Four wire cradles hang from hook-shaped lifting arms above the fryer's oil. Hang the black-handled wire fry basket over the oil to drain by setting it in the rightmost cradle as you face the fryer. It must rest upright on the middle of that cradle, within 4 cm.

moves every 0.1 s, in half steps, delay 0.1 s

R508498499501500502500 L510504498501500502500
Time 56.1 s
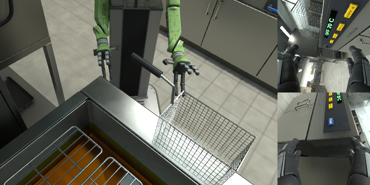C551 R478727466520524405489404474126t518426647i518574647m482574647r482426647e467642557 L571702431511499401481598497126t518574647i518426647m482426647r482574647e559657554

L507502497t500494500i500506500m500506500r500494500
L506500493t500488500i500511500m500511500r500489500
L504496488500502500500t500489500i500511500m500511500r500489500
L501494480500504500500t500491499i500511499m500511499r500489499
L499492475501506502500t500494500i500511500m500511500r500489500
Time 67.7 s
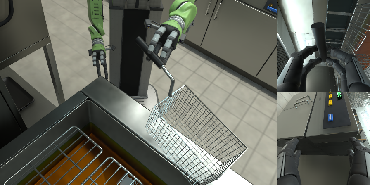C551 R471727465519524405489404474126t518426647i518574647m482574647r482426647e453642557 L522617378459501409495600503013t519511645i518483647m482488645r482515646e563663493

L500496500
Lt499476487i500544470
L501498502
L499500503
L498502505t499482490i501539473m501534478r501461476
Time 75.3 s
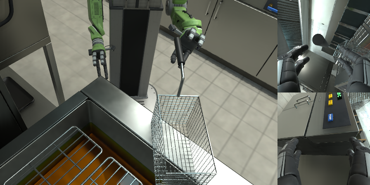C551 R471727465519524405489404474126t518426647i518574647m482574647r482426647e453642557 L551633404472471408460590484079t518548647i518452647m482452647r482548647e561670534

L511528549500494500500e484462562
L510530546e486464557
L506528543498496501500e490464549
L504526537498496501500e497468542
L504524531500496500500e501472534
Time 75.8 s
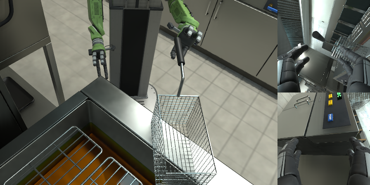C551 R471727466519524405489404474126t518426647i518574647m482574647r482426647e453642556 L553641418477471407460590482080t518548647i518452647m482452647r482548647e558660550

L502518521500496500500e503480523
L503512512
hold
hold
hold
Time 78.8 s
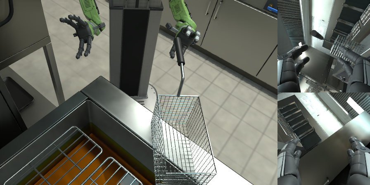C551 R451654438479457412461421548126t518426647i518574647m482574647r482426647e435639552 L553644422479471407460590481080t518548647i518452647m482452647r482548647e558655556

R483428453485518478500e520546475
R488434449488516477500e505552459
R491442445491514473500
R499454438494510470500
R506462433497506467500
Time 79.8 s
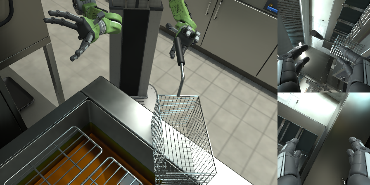C551 R452628405444470423438454563126t518426647i518574647m482574647r482426647e447668519 L554644422479471407460590481080t518548647i518452647m482452647r482548647e558655556

R547482419509492473500
R547482419511492474500
R547480419514492475500
R548482421516492476500
R548484425519492477500
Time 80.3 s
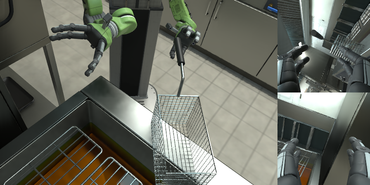C551 R464623382443491418424466556126t518426647i518574647m482574647r482426647e464674490 L554644422479471407460590481080t518548647i518452647m482452647r482548647e558655556

R546486428522494478500
R546488428524494480500
R546490432527492481500
R546492436529492480500
R548494442529492482500
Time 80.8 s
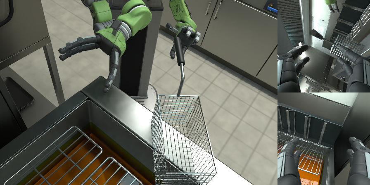C551 R476621363448519417416470545126t518426647i518574647m482574647r482426647e480665464 L554645421479471407460590481080t518548647i518452647m482452647r482548647e558655556

R549496446529492482500
R551498449529490482500
R553498451530490484500
R555498454530490484500
R558500457529490482500
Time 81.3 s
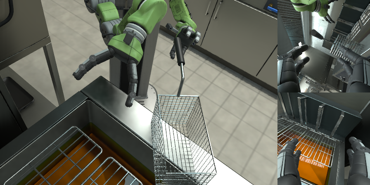C551 R490621348459549423409474531126t518426647i518574647m482574647r482426647e490649443 L554645421479471407460590481080t518548647i518452647m482452647r482548647e558655556

R561498463529490482500
R562498467529492482500
R565500474529492482500
R566502482530492484500
R568506492530492484500
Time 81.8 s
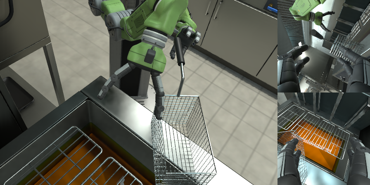C551 R508621339474574438403482518126t518426647i518574647m482574647r482426647e496630429 L554645421479471407460590481080t518548647i518452647m482452647r482548647e558655556

R569508500530492484500
R568514509531492486500
R569520516531490486500
R569526522529490486500
R569530526527490487500
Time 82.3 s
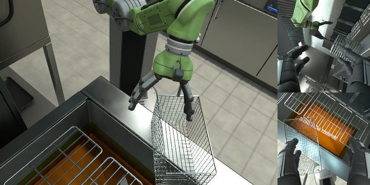C551 R527626340489591460401491507126t518426647i518574647m482574647r482426647e502613422 L554645421479471407460590481080t518548647i518452647m482452647r482548647e558655556

R563532529523490488500
R555528530518490491500
R543524528515490494500
R533520523513492495500
R525516518510496494500
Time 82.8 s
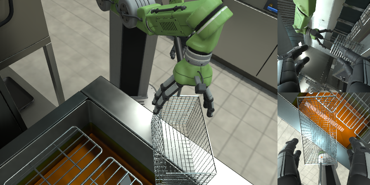C551 R543634348498597478400498497126t518426647i518574647m482574647r482426647e507608420 L554645421479471407460590481080t518548647i518452647m482452647r482548647e558655556

R516510513507498495500
R507504508504498499500
hold
hold
R496498501
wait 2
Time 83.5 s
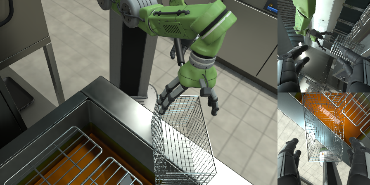C551 R546636350501598482400500495126t518426647i518574647m482574647r482426647e508607420 L554645421479471407460590481080t518548647i518452647m482452647r482548647e558655556

R495498504
R495496504
hold
hold
hold
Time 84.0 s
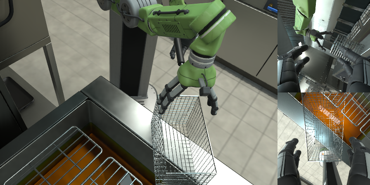C551 R546635350501598482400500495126t518426647i518574647m482574647r482426647e508607420 L554645421479471407460590481080t518548647i518452647m482452647r482548647e558655556

Rt500498499i500502499m500502499r500498499
Rt500491495i500509495m500509495r500491495
Rt500482488i500519489m500519489r500481489
Rt500477484i500524485m500524485r500476485
Rt500481485i500521486m500521486r500479486
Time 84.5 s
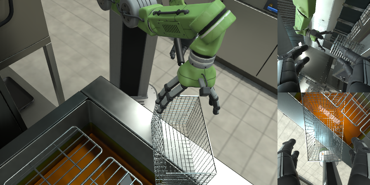C551 R546636350501598482400500495126t518417642i518582643m482582643r482418643e508607420 L554645421479471407460590481080t518548647i518452647m482452647r482548647e558655556

Rt500490491
hold
hold
hold
R496504501t500505505i500494504m500494504r500506504
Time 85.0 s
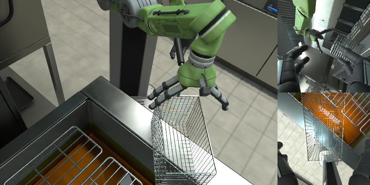C551 R546636350501598482400500495126t518399627i518602629m482602629r482398629e508607420 L554645421479471407460590481080t518548647i518452647m482452647r482548647e558655556

R496510501t500511510i500487508m500487508r500513508
R497518499t500512509
R499526498t500508506i500491505m500491505r500509505
R499532498i500498501m500498501r500502501
R497536497t500501500i500496502m500496502r500504502
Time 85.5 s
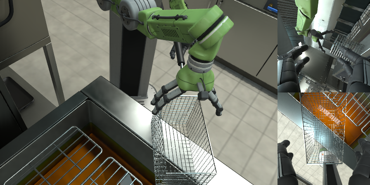C551 R546640350501598482400500495126t518411637i518590636m482590636r482410636e507610420 L554645421479471407460590481080t518548647i518452647m482452647r482548647e558655556

R497536497t500506503i500488506m500488506r500512506
R495536498t500500501i500499501m500499501r500501501
R497532497t500499500
R499528496
R499520498
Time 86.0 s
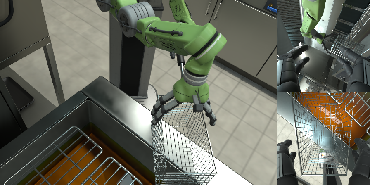C551 R545650348501598482400500495126t518413639i518585639m482585639r482415639e507617420 L554645421479471407460590481080t518548647i518452647m482452647r482548647e558655556

R498512501
R496504501
hold
hold
R499500503
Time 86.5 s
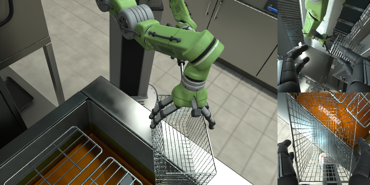C551 R545653347501598482400500495126t518412638i518588638m482588638r482413638e506619420 L554645421479471407460590481080t518548647i518452647m482452647r482548647e558655556

Rt500503502i500497502m500497502r500503502
R499498503t500505504i500495504m500495504r500505504
Rt500505504i500495504m500495504r500505504
Rt500505503i500494504m500494504r500506504
Rt500505503i500493504m500493504r500507504
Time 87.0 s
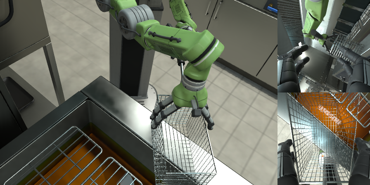C551 R546653347501598482400500495126t518416641i518584641m482584641r482416641e507619420 L554645421479471407460590481080t518548647i518452647m482452647r482548647e558655556

Rt500505502i500492504m500495502r500508504
Rt500503502i500493504m500498501r500502501
Rt500503501i500499500
Rt500502501
Rt500503502i500499500
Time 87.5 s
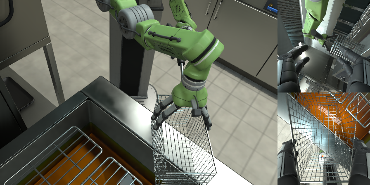C551 R545653347501598482400500495126t518422645i518578645m482581643r482419643e507619420 L554645421479471407460590481080t518548647i518452647m482452647r482548647e558655556

hold
Rt500498499m500497501r500503501
Rt500505501i500489504m500487505r500513505
Rt500513504i500477507m500476508r500523508
Rt500518505i500470507m500469508r500531508
Rr500530508
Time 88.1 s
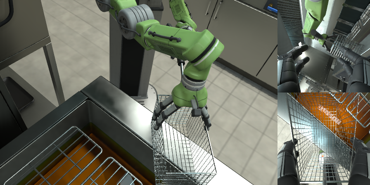C551 R545653348501598482400500495126t518426646i518575645m482577644r482422644e507619420 L554645421479471407460590481080t518548647i518452647m482452647r482548647e558655556

Ri500476506m500474507
Ri500476506
Rt500515504m500476507
hold
hold
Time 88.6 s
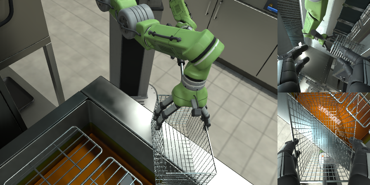C551 R546653348501598482400500495126t518427646i518572646m482574645r482425645e507618420 L554645421479471407460590481080t518548647i518452647m482452647r482548647e558655556

R499498503
R499494503
R499488503
R499480503
R499472503
R498466501
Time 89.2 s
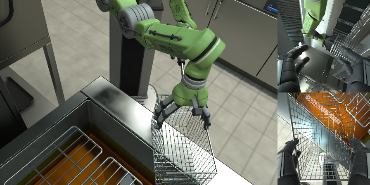C551 R546651348501599483400500495126t518428646i518572646m482573645r482426645e507618420 L554645421479471407460590481080t518548647i518452647m482452647r482548647e558655556

R497468503
R497470503
R499476503
R499482503
hold
